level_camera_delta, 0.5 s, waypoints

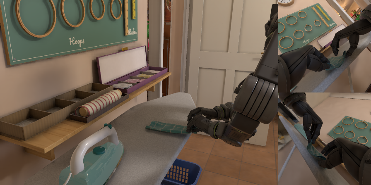R 237 458 972, -75 64 -14, -61 -76 -21, 21, tips 12 22 104, 17 55 106, 4 55 105, -10 56 102, -23 58 92. L 220 447 906, -39 72 58, 48 69 -54, 0, tips 13 -32 105, 20 -41 105, 3 -40 106, -10 -38 102, -24 -40 92. Base. Camera 1366, 0 30 95, 100 0 0

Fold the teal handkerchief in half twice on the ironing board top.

R504506501500500500483t500507500i500489500m500490500r500490500l501490500 L500500500t502480492i497510495m501507496r500500500l500499500
